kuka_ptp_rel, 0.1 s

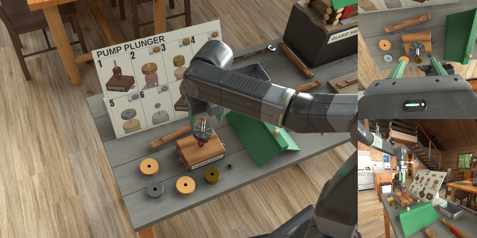R joints -24 15 83 0 82 37, 465 112 197, 0 0 -100, -21 -98 0, 69. Torso joints 355. Base. Camera 42 487 952, 50 -33 -80, -55 -83 1

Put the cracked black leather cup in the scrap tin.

PTP_REL {A1 0.08, A2 1.03, A3 1.55, A4 0.00, A5 -2.59, A6 -0.08}
